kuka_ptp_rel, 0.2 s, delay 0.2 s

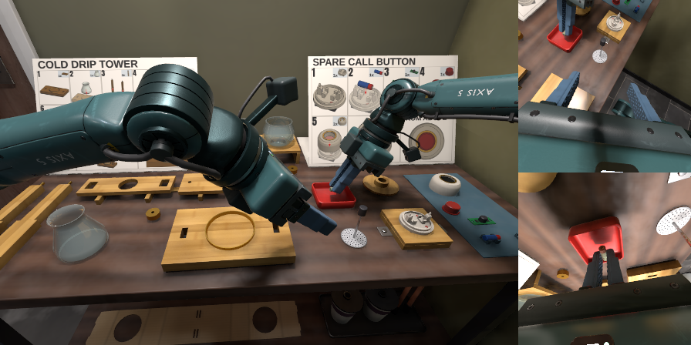R joints -60 142 48 80 -37 64 -71, 537 -197 44, -1 42 -91, -100 -1 1, 9. L joints 93 26 -73 122 -99 65 -149, 364 -80 147, 25 -66 -71, -94 -34 0, 78. Torso joints 158. Base. Camera 118 -4 365, 83 -4 -56, -4 -100 0

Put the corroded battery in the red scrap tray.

R: PTP_REL {A1 -0.62, A2 0.12, A3 -0.11, A4 -0.06, A5 -0.08, A6 -0.61, A7 -0.23}
R: GRIP(4.1)
